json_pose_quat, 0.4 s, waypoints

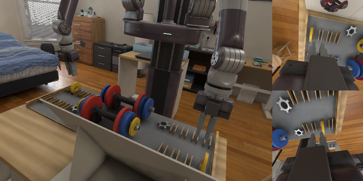R 419 -317 153, -16 1 -99, 0 -100 -1, 16. L 523 350 146, 13 0 -99, 0 -100 0, 16. Base. Camera 979 330 455, -81 -39 -43, -47 88 9
{"right": {"position": [0.419, -0.317, 0.153], "rotation": [0.003, -0.997, 0.002, 0.082], "gripper": 0.016}, "left": {"position": [0.523, 0.350, 0.146], "rotation": [0.001, 0.998, -0.001, 0.064], "gripper": 0.016}, "base": [0.000, 0.000, 0.000]}

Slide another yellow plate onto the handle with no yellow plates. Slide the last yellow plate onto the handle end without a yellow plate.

{"right": {"position": [0.402, -0.340, 0.134], "rotation": [-0.002, -0.996, 0.002, 0.094]}, "left": {"position": [0.523, 0.380, 0.135], "rotation": [0.001, 0.998, -0.001, 0.068]}}
